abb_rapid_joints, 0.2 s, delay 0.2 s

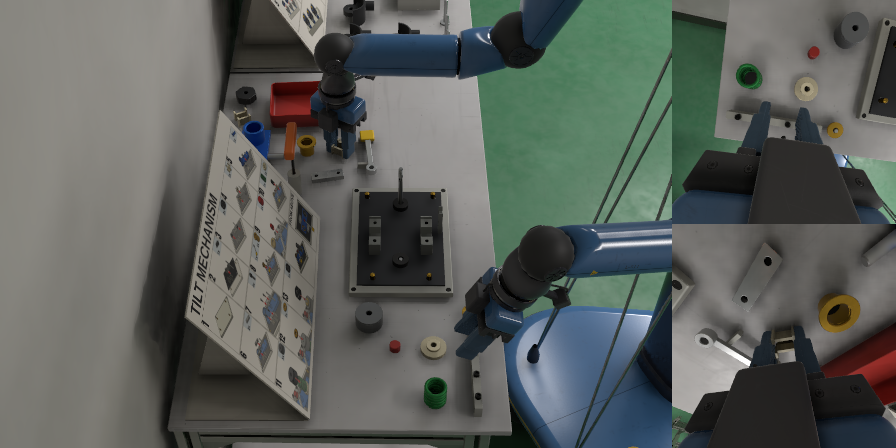R joints 25 18 73 0 -92 -60, 504 -414 16, 0 0 -100, 57 -82 0, 27. L joints -7 1 104 8 -81 -17, 524 128 81, 39 -18 -90, -42 -91 0, 35. Torso joints 785. Base. Camera 999 860 1286, -24 -63 -74, -92 39 -4
T_ROB_R: MoveAbsJ [25.1,18.5,73.4,-0.2,-92.0,-59.8], vmax, fine, tool0;
T_ROB_R: g_MoveTo 26.7;
T_ROB_L: MoveAbsJ [-7.5,1.1,103.8,7.6,-80.7,-17.2], vmax, fine, tool0;
T_ROB_L: g_MoveTo 34.6;
Set_torso [785.0];
Set_base [0.0,0.0,0.0];

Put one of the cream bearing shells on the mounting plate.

T_ROB_R: MoveAbsJ [25.0,18.4,74.5,-0.2,-93.1,-59.7], vmax, fine, tool0;
T_ROB_R: g_MoveTo 15.9;
Set_base [0.0,-0.1,0.0];
